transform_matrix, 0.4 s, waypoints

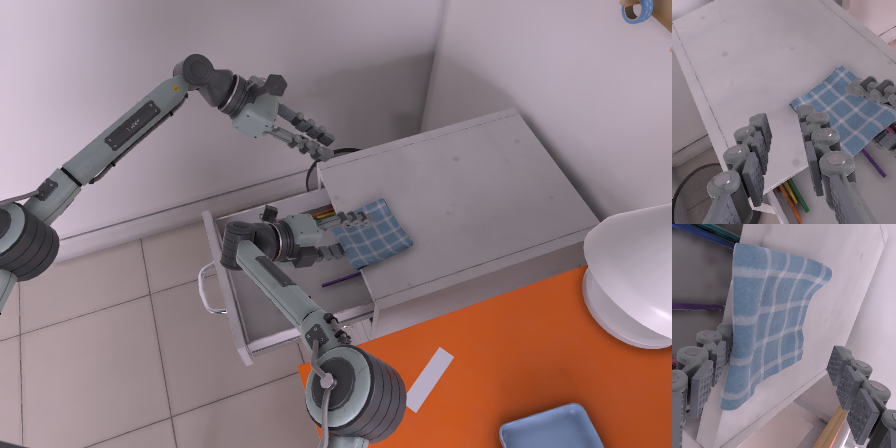R 745 -24 151, 67 -52 -53, 42 -32 85, 74. L 817 75 282, 30 -72 -63, -92 -39 1, 24. Camera 296 -208 962, 48 24 -85, 43 -90 -1
right matrix: 0.608 0.422 0.673 0.745 0.794 -0.320 -0.516 -0.024 -0.002 0.848 -0.530 0.151; gripper: 0.074
left matrix: 0.251 -0.920 0.301 0.817 -0.578 -0.392 -0.716 0.075 0.777 0.006 -0.630 0.282; gripper: 0.024

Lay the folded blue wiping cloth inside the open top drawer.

right matrix: 0.608 0.421 0.673 0.744 0.794 -0.321 -0.517 -0.023 -0.001 0.849 -0.529 0.151; gripper: 0.020
